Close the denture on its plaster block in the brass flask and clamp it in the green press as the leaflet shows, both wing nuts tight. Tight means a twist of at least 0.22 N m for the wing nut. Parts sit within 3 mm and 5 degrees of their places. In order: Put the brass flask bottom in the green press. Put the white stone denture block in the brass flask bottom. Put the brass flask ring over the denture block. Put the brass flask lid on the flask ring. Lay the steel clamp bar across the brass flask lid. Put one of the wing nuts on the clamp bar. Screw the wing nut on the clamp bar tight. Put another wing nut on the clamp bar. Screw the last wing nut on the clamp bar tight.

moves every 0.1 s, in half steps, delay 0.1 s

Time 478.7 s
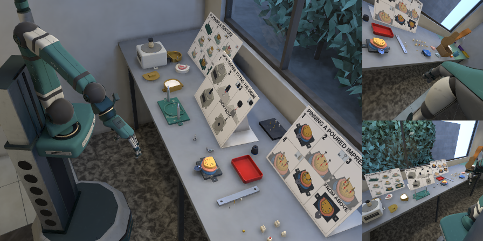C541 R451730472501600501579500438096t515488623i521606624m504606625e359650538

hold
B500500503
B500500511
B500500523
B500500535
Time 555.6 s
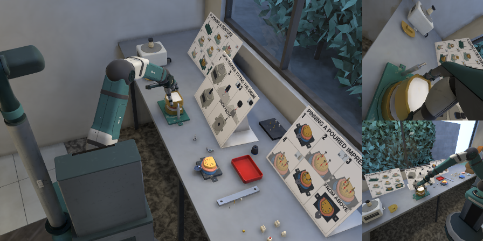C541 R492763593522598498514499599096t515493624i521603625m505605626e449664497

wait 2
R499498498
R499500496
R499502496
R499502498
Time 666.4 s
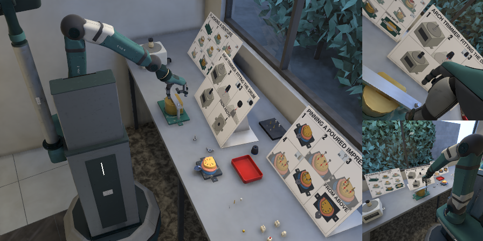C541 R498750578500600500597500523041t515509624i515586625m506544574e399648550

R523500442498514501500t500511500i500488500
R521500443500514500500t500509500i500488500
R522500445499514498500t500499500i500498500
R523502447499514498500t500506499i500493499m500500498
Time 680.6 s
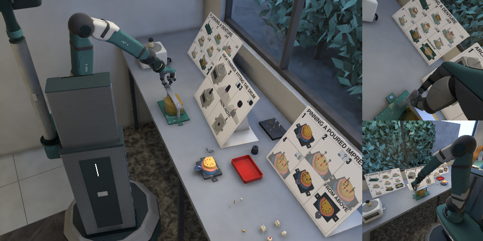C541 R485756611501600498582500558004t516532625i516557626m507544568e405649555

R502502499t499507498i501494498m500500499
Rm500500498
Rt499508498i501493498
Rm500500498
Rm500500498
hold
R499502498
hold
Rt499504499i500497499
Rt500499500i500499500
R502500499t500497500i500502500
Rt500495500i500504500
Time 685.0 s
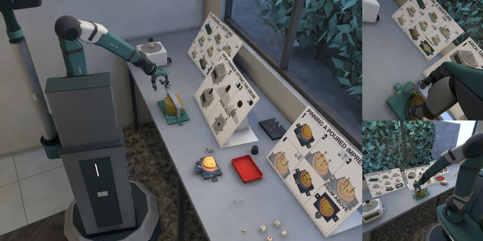C541 R476754604500600500584500554026t515517625i515574625m506543574e394648548

R495500515500496500500
R497500516i501501501
R500500517500496500500i501502501
R502500516i501504501
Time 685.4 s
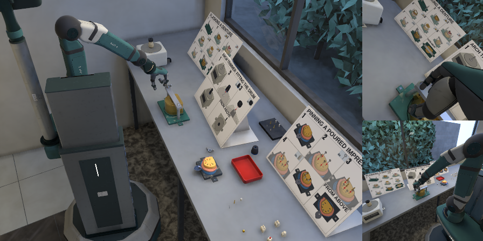C541 R475754606500600500583500555025t515517625i515572625m506543574e395648548

R504502516
R507502512500498500500i501505500
R509500512i500506500
R509500512
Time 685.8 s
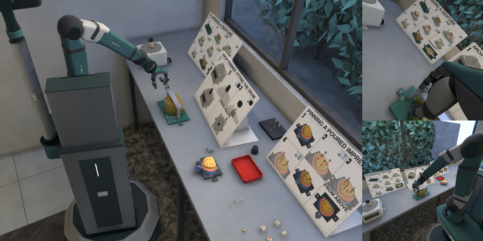C541 R476754609500600500582500557026t515517625i516572625m506543574e397648549

R510502509i499506500
R511502507
R512500504i499505500
R511500502
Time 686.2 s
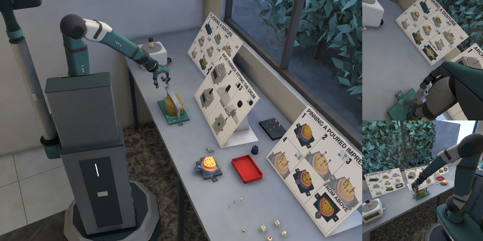C541 R478755610500600500582500557027t515517625i516576625m506543574e399648551

R511500500500502500500i499504500
R512500498
R513500495500504500500
R513500495i499501501
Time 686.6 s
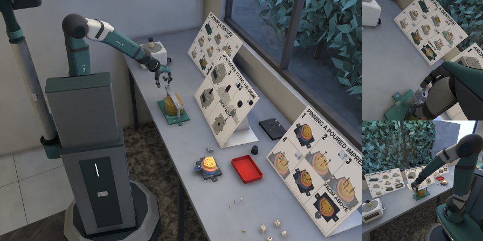C541 R480755611500600500583500556028t515517625i516578625m506543574e401648552

R512500493500504500500
R509500490
R508500488500504500500i499500500
R507500489i499500499
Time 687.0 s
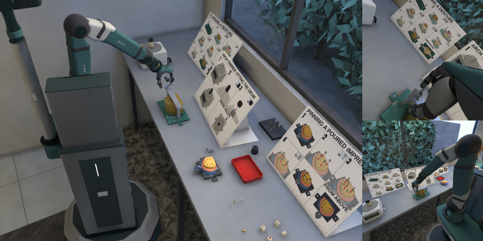C541 R482755610500600500584500554028t515517625i515578626m506543574e402648553

R506500487500502500500
R503500486500504500500i499500499
R501500487
R500500487500502500500i500499500
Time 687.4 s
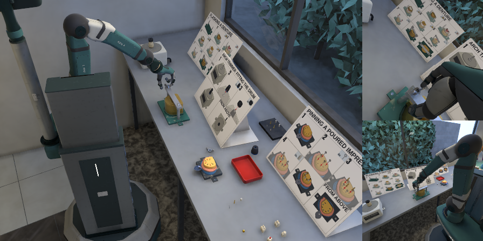C541 R483755607500600500585500552028t515517625i515578625m506543574e401648552

R497500486500502500500i500498500
hold
Ri500497500
R501500497
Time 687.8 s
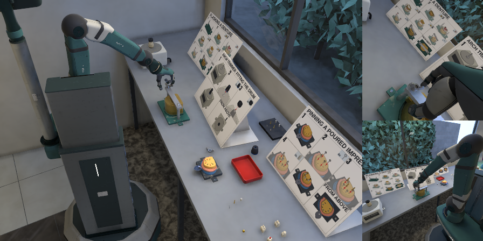C541 R483755605500600500586499551029t515517625i515578625m506543574e400648551

Ri500496500
hold
R499500498
hold
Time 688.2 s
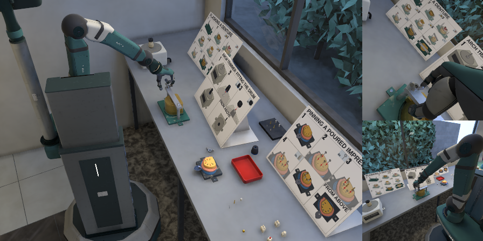C541 R483755605500600500586500551028t515517625i515577625m506543574e400648551

R499500496i500497500
R495500493
R493500492
R490502491i500496500
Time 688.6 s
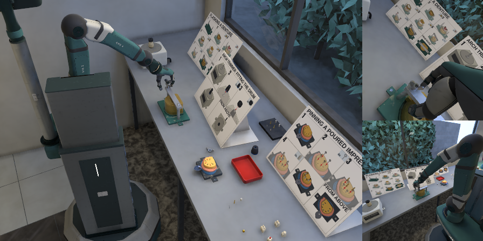C541 R482755605500600500586500551028t515517625i515577626m506543574e399648551

R490502491
R491500493
R491500493i500495499
R490500495
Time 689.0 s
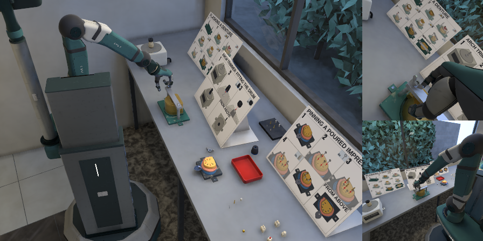C541 R481755603501600500586499551028t515517625i515578626m506543574e397648550

R487500499
R487500499500498500500
R487500500
R487500505500498500500i501496500
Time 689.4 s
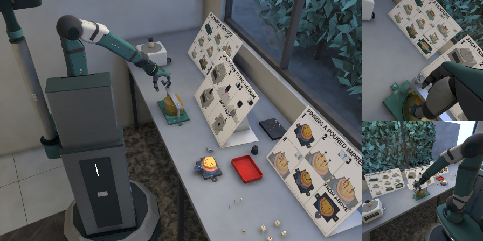C541 R478755602501600500586499551028t515517625i514576625m506543574e395648549

R488500507500496500500
R488500507i502496500
R489500511500496500500
R492500512500496500500
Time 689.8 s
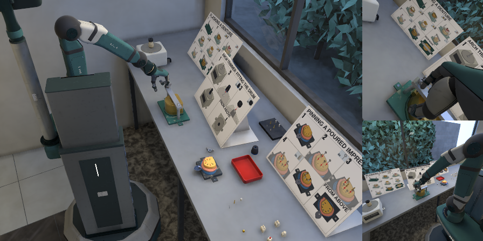C541 R476755603501600500585499553027t515517625i515575625m506543574e394648548

R494500513500496500500i501499500
R497500514500496500500
R499500515i501502500
R501500515500496500500
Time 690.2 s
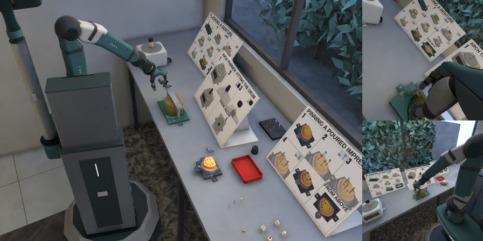C541 R475755605501600500583499555026t515517625i516572625m506543574e395648548

R500500513i500503500
R502500512i500504500
R505500513i500505501
R507502512498498501500i500506501
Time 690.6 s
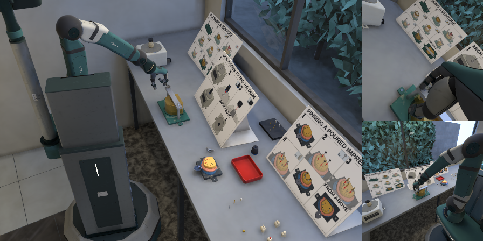C541 R475755608501600500582499557026t515517625i516572625m506543574e396648549

R509502512
R510500509500500500500i500505500
R511500507i499505500
R510500505
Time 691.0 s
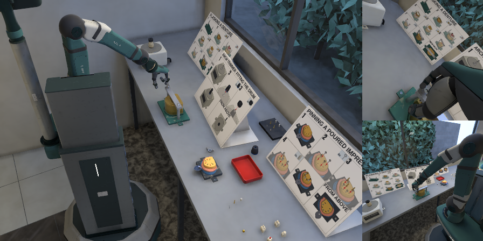C541 R477755610500600500582500557027t515517625i516575625m506543574e398648550

R512500504
R513500501500502500500i499504500
R513502500
R512502498500502500500
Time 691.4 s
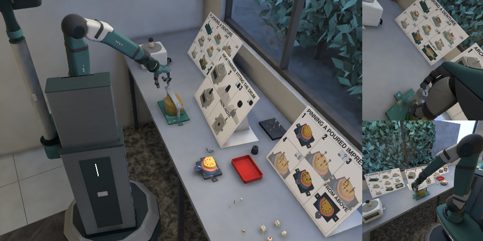C541 R479755611500600500582500557028t515517625i515577625m506543574e400648552

R511500494500504500500
R512500493i499502500
R512500491500504500500
R509500490i499501500
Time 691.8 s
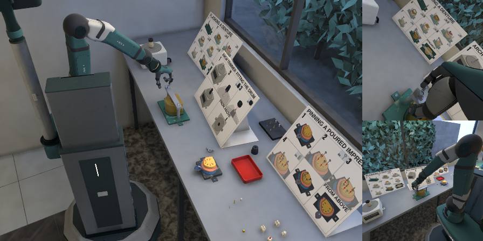C541 R481755610500600500583500555028t515517625i515578625m506543574e401648553

R507500489500504500500
R506500487i499500500
R503500486500502500500
R501500487500504500500
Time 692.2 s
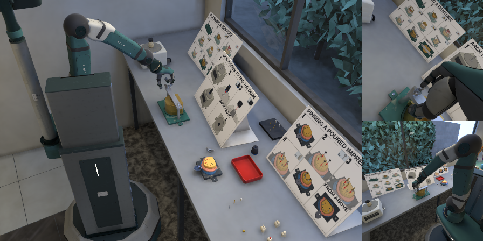C541 R483755608500600500585500553029t515517625i515578625m506543574e401648552

R499500485i500499500
R497500486
R495500487500502500500i500498500
R495500487i500497500
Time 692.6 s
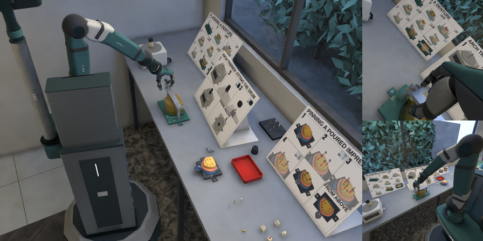C541 R482755606500600500586500552029t515517625i515579626m506543574e400648552

R494500489i500496500
R492500490i500495500
R491500493
R489500493i500494499
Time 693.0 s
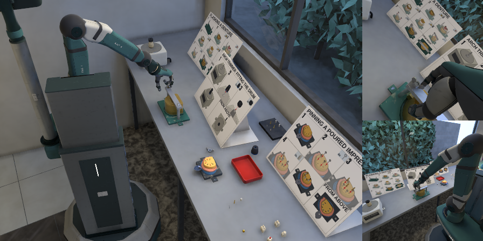C541 R481755604500600500586500551029t515517625i515579626m506543574e398648550

R487500494i500494499
R488500496i501493499
R487500499500498500500
R487500500
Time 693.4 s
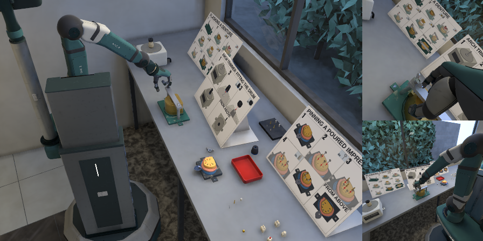C541 R479755603500600500586500551028t515517625i514577625m506543574e396648549

R486500503500498500500
R488500507500496500500
R488500509
R491500510500496500500
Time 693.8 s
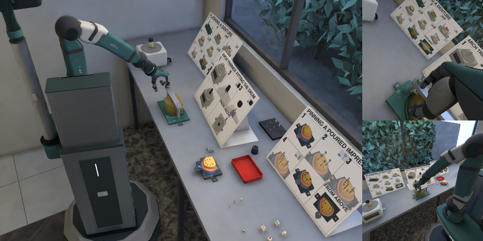C541 R476755603500600500585499553027t515517625i515575625m506543574e395648548

R493500509
R493500511500496500500i501499500
R494500513500496500500
R497502514500496500500i501501501
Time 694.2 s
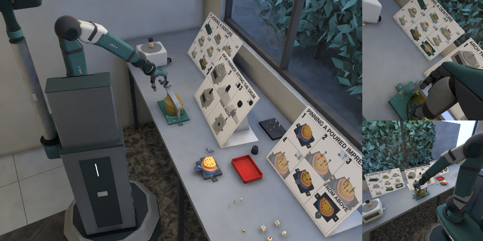C541 R475755604500600500584499555026t515517625i515573625m506543574e394648548

R499502515i500502501
R501502515500496500500i500503501
R503502514i500503500
R505502513i500504500
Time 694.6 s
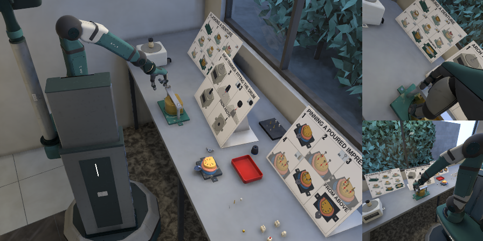C541 R475755607501600500583499557026t515517625i515573626m506543574e396648549

R504500511
R506500511i500505500
R510500509i500505500
R512500508498500501500i500505500
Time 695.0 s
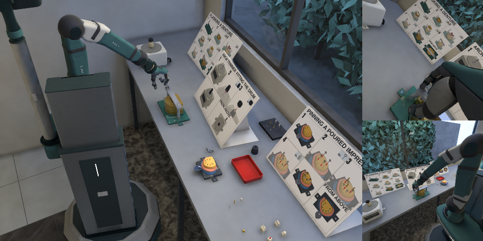C541 R476755609500600501582499557026t515517625i515574625m506543574e397648550

R513502506i500505501
R512502504i500505501
R511500502500502500500
R513500500
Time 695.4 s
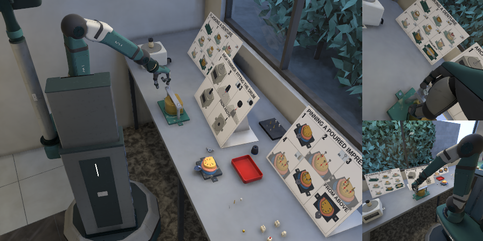C541 R478755610500600500582500557028t515517625i516577626m506543574e400648552

R512500498500502500500
R511500496500504500500i499502499
R512500493
R512500491500504500500
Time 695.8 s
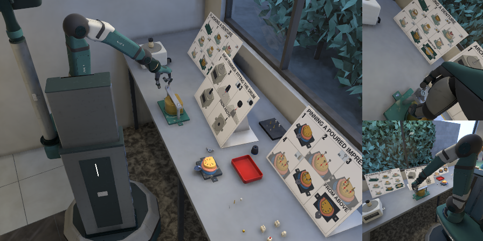C541 R480755610500600500583500556028t515517625i516577626m506543574e401648552

R509498490
R507498489500504500500i499502500
R507500489i498501500
R506502487500502500500i498500500
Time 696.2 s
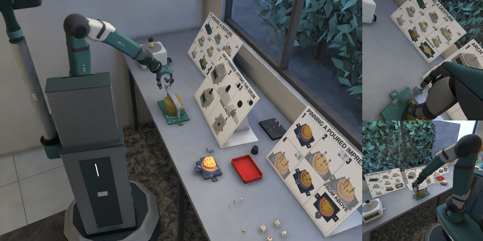C541 R482755609500600500584500554029t515517625i516578625m506543574e402648553

R503502486500504500500
R501500485i499498500
R499500485500502500500
R495500487500502500500i500497500
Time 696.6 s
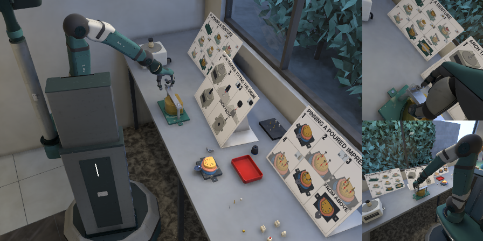C541 R483755606500600500585500552029t515517625i514579625m506543574e401648552

R493500488i500497500
R494500489i501496500
R492500490i501495500
R490500491
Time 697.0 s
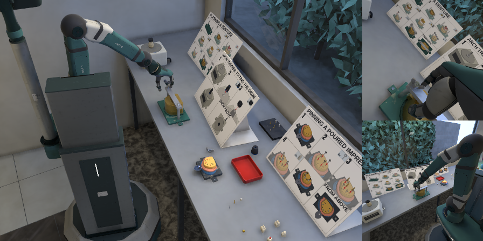C541 R481755604500600500586500551029t515517625i514579625m506543574e399648551

R488502492i501494500
R489502493
R489502498
R487500500i500494499
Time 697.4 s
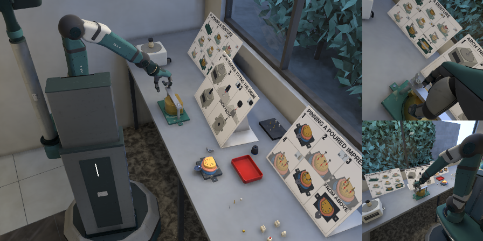C541 R479756603500600500586500551028t515517625i515578626m506543574e397648550

R485500501500498500500
R486500503500496500500
R487500505
R488500507500496500500
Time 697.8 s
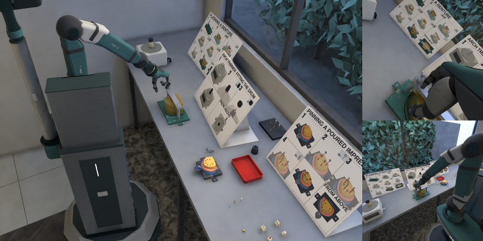C541 R477756602500600500585500552027t515517625i514575625m506543574e395648549

R490500508500496500500i501497500
R493500511500496500500
R494500513500496500500i502499500
R494500513500496500500
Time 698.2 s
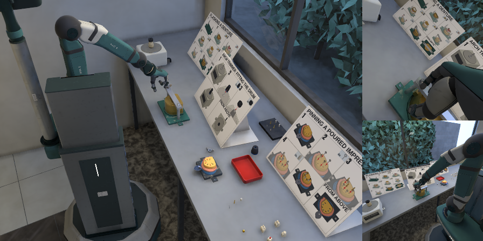C541 R475756604500600500584500554026t515517625i515574625m506543574e395648548

R497500514500496500500i501501501
R499500515
R501500515500498500500i500503501
R501500515500498500500
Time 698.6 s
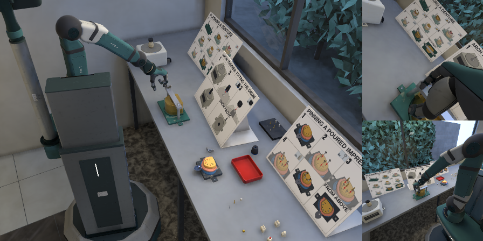C541 R475756606500600500583500556026t515517625i516573626m506543574e396648549

R503502514500498500500i500504500
R505502513500498500500i500504500
R506502511i500505500
R509500507i500505500
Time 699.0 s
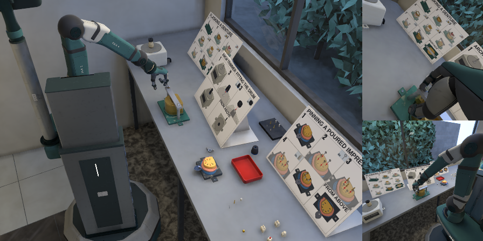C541 R475756609500600500582500557026t515517625i516573626m506543574e397648550

R511500507i500505500
R511500507i500505500
R512500504
R513500501500502500500i499504500
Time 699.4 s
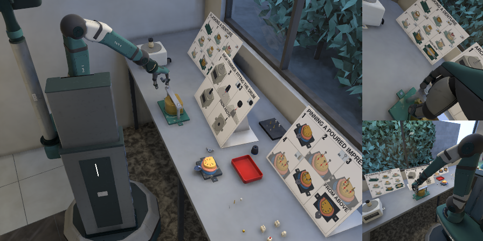C541 R477756610500600500582500557027t515517625i516576625m506543574e399648551

R513500500
R513500500500502500500
R513500495500502500500
R512500493500504500500
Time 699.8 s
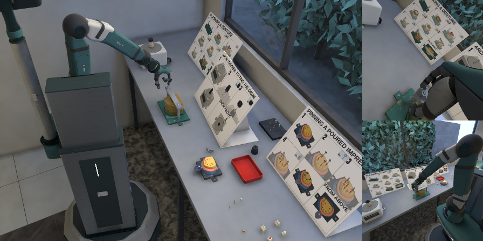C541 R480756610500600500583500556028t515517625i516577625m506543574e401648552

R512500491i499502500
R509500490500504500500
R508500488
R506500487500504500500
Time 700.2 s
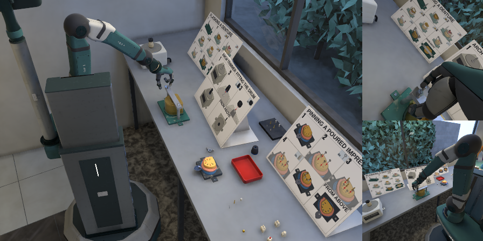C541 R482756609500600500584500554028t515517625i515577625m506543574e402648553

R504500488
R503500486500502500500i499500500
R501500487500502500500
R500500487500502500500i499498500
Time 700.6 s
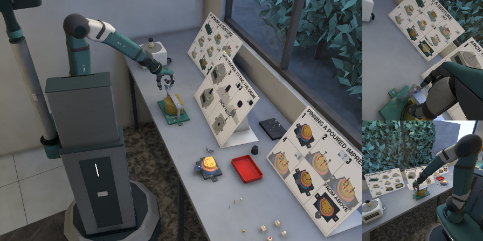C541 R482756607500600500585500553029t515517625i515579626m506543574e401648552

R499500492500502500500
Ri499496500
Ri499496499
Ri500496499
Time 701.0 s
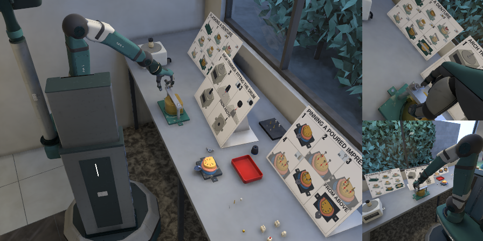C541 R482756605500600500586500552029t515517625i515579626m506543574e401648552

Ri500496499
hold
Ri500496500
R499498496
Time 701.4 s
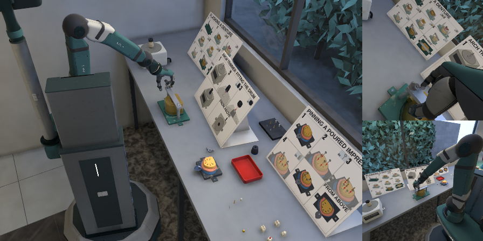C541 R482756605500600500586500552028t515517625i514577625m506543574e401648552

R498498494500502500500
R497498493i501496500
R495500491
R495500491500502500500i501495500
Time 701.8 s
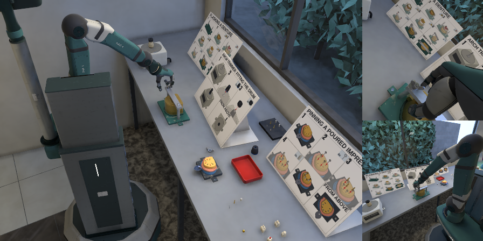C541 R482756605500600500586500551028t515517625i515577625m506543574e400648551

R495500491
R493500492
R491500493
R492500495i500494499
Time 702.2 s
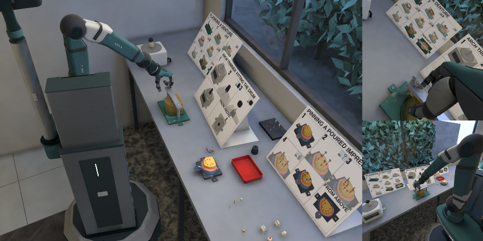C541 R481756603500600500586500550028t515517625i515577626m506543574e398648551

R492500495
R490500495
R489498498
R489498500500498500500i501491499
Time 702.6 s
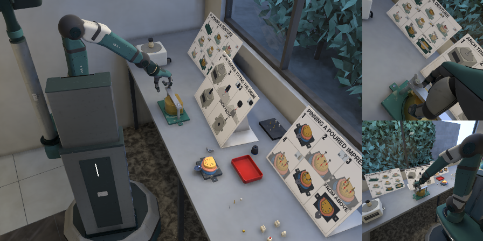C541 R480756603500600501586499550029t515517625i515579625m506543574e397648550

R489500500
R487500500498498501500i502489499
R485500501i502488499
R486500503500498500500i502487499
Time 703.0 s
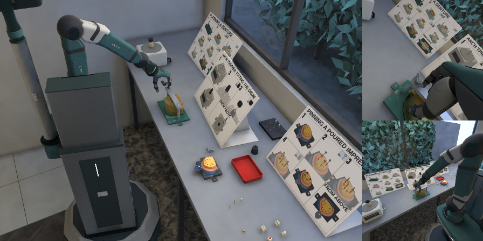C541 R478756602500600500586500551030t515517625i514581625m506543574e396648549

R500500500500500500500i503486499
Ri503484499
Ri503486498
R494500500i502487498
